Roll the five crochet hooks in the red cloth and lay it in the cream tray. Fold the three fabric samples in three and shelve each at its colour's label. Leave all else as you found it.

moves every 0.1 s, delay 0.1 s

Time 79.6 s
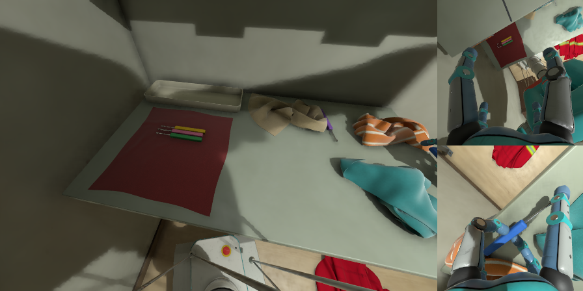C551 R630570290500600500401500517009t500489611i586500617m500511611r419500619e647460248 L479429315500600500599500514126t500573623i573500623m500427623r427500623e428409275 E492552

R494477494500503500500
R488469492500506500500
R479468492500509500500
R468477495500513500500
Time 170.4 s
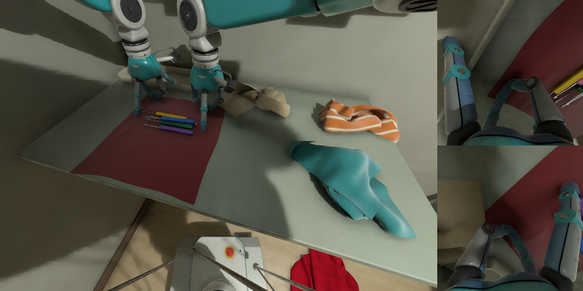C552 R491564339500600500400500509000t500495620i591500612m500503618r409500613e540489290 L449564352500600500593500463000t500505620i591500613m500498617r411500615e419471299 E500552

Rt500505497i501500499m500493496r498500499 Lt500499499i504500496m500502500r493500494
Rt500513491i496500503m500483487r502500502 Lt500490494i502500498m500513492r496500497
Rt500500501i502500498m500501501r498500498 Lt500503502i504500497m500495502r496500496
Rt500505497i499500500m500493496r499500499 L501499499m500494504
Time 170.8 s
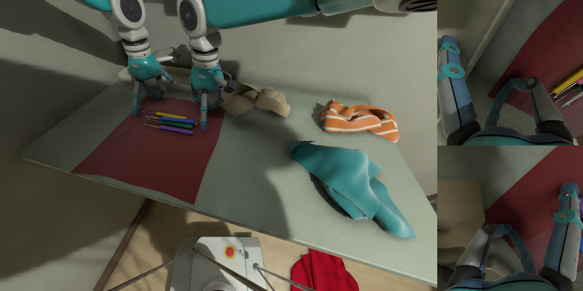C551 R491564339500600500400500509000t500495620i591500613m500503618r408500613e540489290 L449564352500600500593500463000t500506620i593500611m500497619r406500611e418471299 E500552

R500499499t500510494i496500503m500488492r501500501 Lt500504503
Rt500495503i504500497m500506504r497500497 L500500499t500504503r498500498
Rt500496502r497500497 Lt500504503m500496502r498500498
Rt500495503 L500501499t500505503r498500498
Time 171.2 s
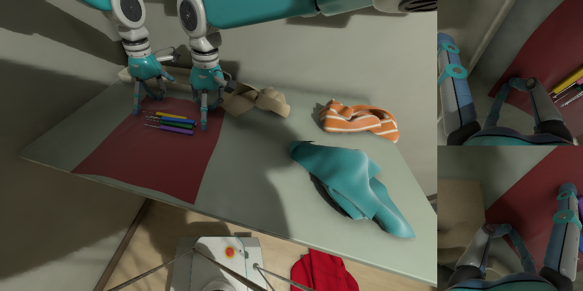C551 R491564339500600500400500509000t500494621i592500612m500505620r407500611e540489290 L449564352500600500593500463000t500507622i596500608m500493622r407500612e419471300 E500552

R501500500t500495503r498500498 Lt500506502m500495502
Rt500501502m500498502r497500497 L500501499t500498501m500502501r496500496
R501498500t500502501 L500499499t500497501m500503501
R501497499t500503501m500497501 L501497499m500503501
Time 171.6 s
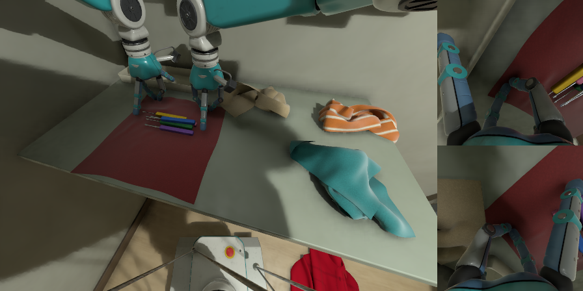C551 R491564339500600500400500509000t500494623i596500609m500506623r408500612e540489290 L449564352500600500593500463000t500506623i596500608m500493623r408500612e419471300 E500552

Rt500505500m500494502 Lt500495500m500506502
R501498499t500505500m500493501r496500496 Lt500494500m500506502
Rt500506499m500493500 Lt500493499m500509500
Rt500511494m500484492r497500497 Lt500484489i498500501m500524486r498500498
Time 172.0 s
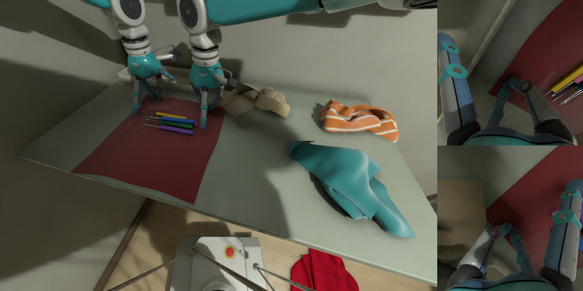C551 R491563339500600500400500509000t500494625i596500609m500504627r408500612e541488291 L449563352500600500593500463000t500505626i596500608m500496627r408500612e418470300 E500552

Rt500523484i498500502m500466477r499500499 Lt500472478i496500503m500540468r501500500
Rt500531473i495500504m500454458r502500501 Lt500467471i495500504m500547455r503500502
Rt500531473i493500505m500453456r503500503 Li495500504r504500503
Ri494500505m500453455r504500503 Lt500469474i495500504r503500502
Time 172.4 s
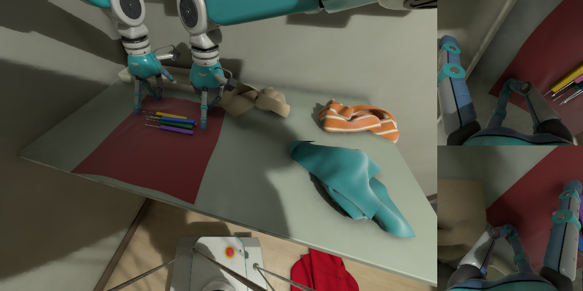C551 R491563339500600500400500509000t500497624i593500611m500503627r410500614e541488291 L449563352500600500593500463000t500503624i592500612m500497627r412500615e418470300 E500552

Rt500529475i495500504r503500502 Li495500504
R500499499i494500504 L500499499i494500504r501500500
R500496498r503500502 L499496498i494500504
R500493497i497500502r503500502 L499493497i494500504
